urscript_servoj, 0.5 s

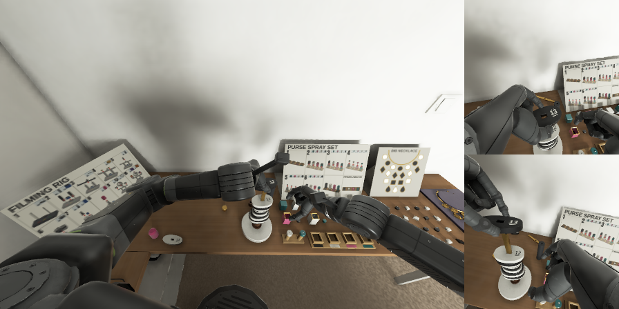R joints 47 55 -63 127 43 -56 73, 400 -103 1001, -6 46 -88, 99 12 0, 43, tips 15 7 125, 15 86 125, 7 44 74, -10 40 66, -22 39 59. L joints 53 22 -61 130 21 -105 109, 410 1 1089, 21 -48 -85, -91 -41 0, 25, tips 16 -19 125, 15 -73 125, 6 -45 62, -10 -43 56, -22 -42 51. Torso joints 397. Base. Head 15 42. Camera 73 20 1496, 72 20 -66, 26 -97 0
servoj([0.8149, 0.9651, -1.0999, 2.2175, 0.7525, -0.9711, 1.2736]) # right
rq_move(140) # right
set_thumb([0.015, 0.007, 0.125]) # right
set_index([0.015, 0.086, 0.125]) # right
set_middle([0.007, 0.044, 0.074]) # right
set_ring([-0.010, 0.040, 0.066]) # right
set_little([-0.022, 0.039, 0.059]) # right
servoj([0.9323, 0.3886, -1.0625, 2.2737, 0.3658, -1.8370, 1.8987]) # left
rq_move(188) # left
set_thumb([0.016, -0.019, 0.125]) # left
set_index([0.015, -0.073, 0.125]) # left
set_middle([0.006, -0.045, 0.062]) # left
set_ring([-0.010, -0.043, 0.056]) # left
set_little([-0.022, -0.042, 0.051]) # left
set_torso([0.397])
set_base([0.000, 0.000, 0.0000])
set_head([0.2639, 0.7243])

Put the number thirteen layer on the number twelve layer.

servoj([0.8138, 0.9654, -1.1000, 2.2170, 0.7522, -0.9695, 1.2733]) # right
set_thumb([0.016, 0.007, 0.125]) # right
set_index([0.015, 0.087, 0.125]) # right
set_little([-0.021, 0.039, 0.059]) # right
servoj([0.9059, 0.3825, -1.0962, 2.2564, 0.3201, -1.8095, 1.9081]) # left
rq_move(229) # left
set_thumb([0.017, -0.029, 0.123]) # left
set_index([0.016, -0.064, 0.124]) # left
set_base([0.000, 0.000, -0.0005])
set_head([0.2662, 0.7244])
